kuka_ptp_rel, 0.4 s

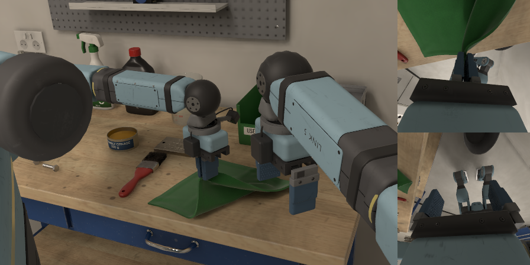R joints 98 10 -82 95 -81 98 -94, 509 52 1138, 0 0 -100, 0 -100 0, 94. L joints 84 68 -85 119 88 -90 70, 494 370 1004, 0 0 -100, 33 -94 0, 5. Torso joints 276. Camera 199 -507 1536, 28 86 -43, 94 -34 -7

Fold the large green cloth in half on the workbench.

L: GRIP(6.4)
